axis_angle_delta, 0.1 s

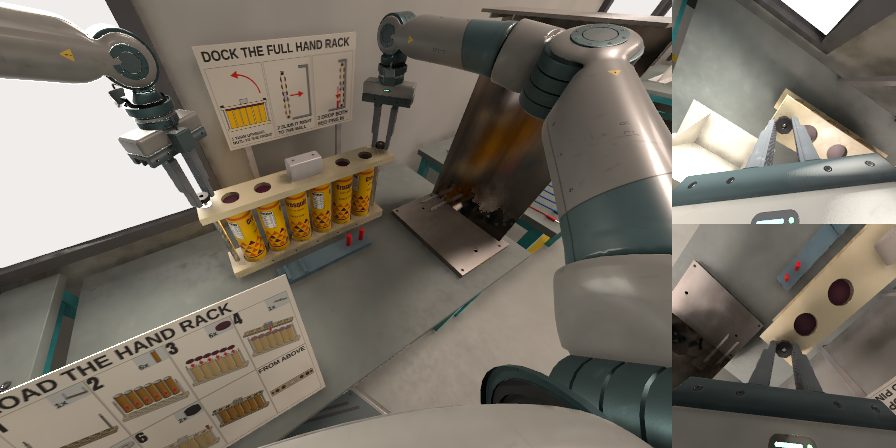R 741 -285 287, 0 0 -100, 58 82 0, 29. L 583 202 291, 0 0 -100, 86 -51 0, 29. Base. Camera 134 -17 624, 66 -14 -73, -21 -98 0

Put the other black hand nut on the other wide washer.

right position: -0.1 0.1 -0.1; rotation: 0.50 0.85 0.15 0.3; gripper: 1.5
left position: 0.0 0.1 -0.4; rotation: 0.55 -0.49 -0.67 0.1; gripper: 1.5
base: 0.0 0.0 0.0
